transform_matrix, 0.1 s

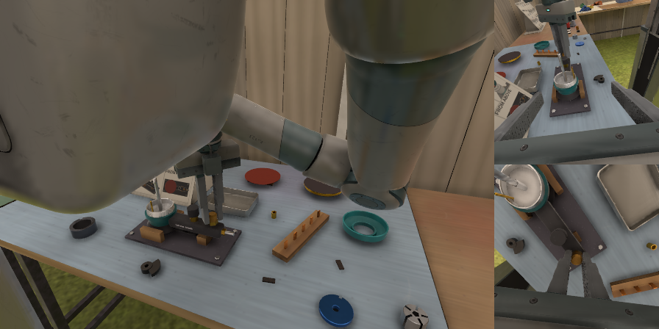R 310 38 83, 0 0 -100, 73 -68 0, 20. L 272 307 129, 0 -91 -41, -100 0 0, 128. Base. Camera -105 -228 431, 83 36 -42, 38 -92 -2
right matrix: 0.679 0.734 -0.002 0.310 0.734 -0.679 -0.001 0.038 -0.002 0.000 -1.000 0.083; gripper: 0.020
left matrix: -0.002 -1.000 0.000 0.272 -0.406 0.001 -0.914 0.307 0.914 -0.002 -0.406 0.129; gripper: 0.128
base: 0.000 0.000 0.000

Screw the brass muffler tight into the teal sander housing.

right matrix: 0.883 0.469 0.002 0.310 0.469 -0.883 -0.009 0.037 -0.002 0.009 -1.000 0.080; gripper: 0.016
left matrix: -0.002 -1.000 0.000 0.272 -0.407 0.001 -0.914 0.307 0.914 -0.002 -0.407 0.129
